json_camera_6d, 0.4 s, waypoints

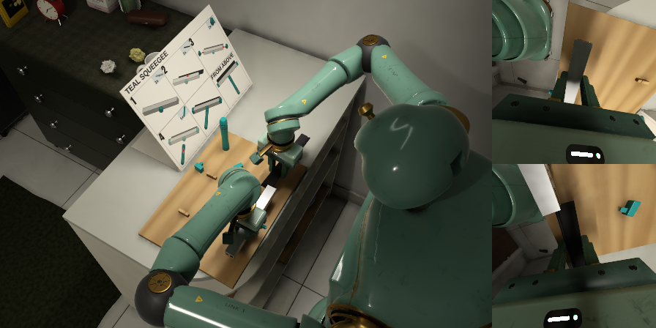R 89 17 1226, 2 58 81, -82 -45 34, 29. L -9 170 1107, 2 58 82, -86 -40 31, 25. Base. Camera 1090, -2 -57 -82
{"right": {"position": [0.089, 0.017, 1.226], "rotation": [-0.565, 0.678, -0.471, -0.825, -0.452, 0.339], "gripper": 0.029}, "left": {"position": [-0.009, 0.170, 1.107], "rotation": [-0.507, 0.711, -0.487, -0.862, -0.404, 0.308], "gripper": 0.025}, "base": [0.000, 0.000, 0.000]}

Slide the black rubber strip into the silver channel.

{"right": {"position": [0.084, 0.017, 1.227], "rotation": [-0.501, 0.710, -0.495, -0.865, -0.398, 0.305], "gripper": 0.000}, "left": {"position": [-0.009, 0.169, 1.108], "rotation": [-0.505, 0.713, -0.487, -0.863, -0.402, 0.307], "gripper": 0.000}, "base": [0.000, 0.000, 0.000]}
